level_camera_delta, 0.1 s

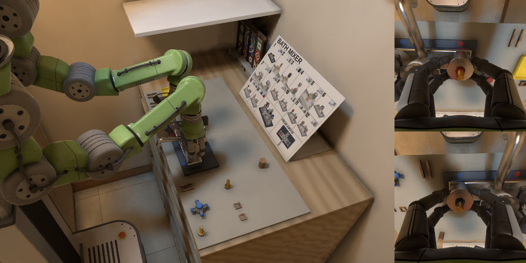R -17 804 692, 0 100 0, -33 0 94, 38, tips 18 -27 147, 18 26 147, -18 26 147, -18 -27 147. L -65 805 833, 0 100 0, -32 0 95, 38, tips 18 27 146, 18 -27 146, -18 -27 147, -18 27 147. Base. Camera 896, 0 72 69, 100 0 0

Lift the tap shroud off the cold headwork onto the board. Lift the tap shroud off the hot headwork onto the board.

R500500500500500500481t500511496i500484494m500483494r500518494 L500500500500500500481t500486495i500521493m500521493r500479493 B500500500
